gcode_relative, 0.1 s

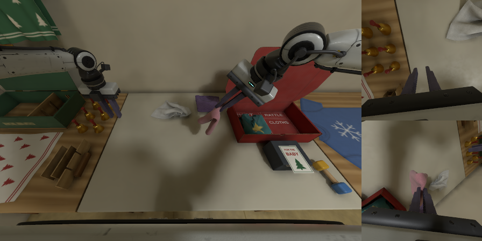R 485 -153 232, 28 33 -90, 57 70 43, 9. L 542 315 124, 0 0 -100, -1 -100 0, 28. Base. Head 0 50. Camera 147 0 551, 64 0 -77, 0 -100 0

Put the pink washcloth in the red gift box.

T1 G91 G1 X2.8 Y-15.8 Z0.9 A0.0 B-0.2 C-2.1 S5.5
